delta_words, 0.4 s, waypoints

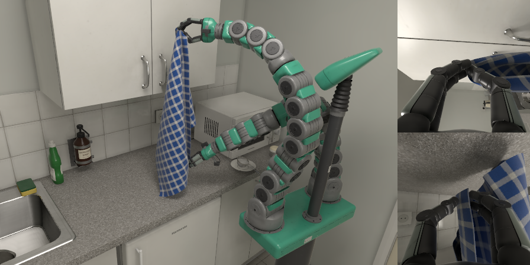R -9 723 1293, -75 62 22, -28 0 -96, 17, tips 0 -17 146, 12 17 147, -12 17 147. L -61 110 1282, -93 0 38, 0 100 1, 0, tips 0 13 144, 12 6 144, -12 0 146. Camera 870, 2 40 92, 100 -5 0

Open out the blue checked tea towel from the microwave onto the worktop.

R close 17t500510500i500491500m500491500 L right 0t500490496i500506497m500510495
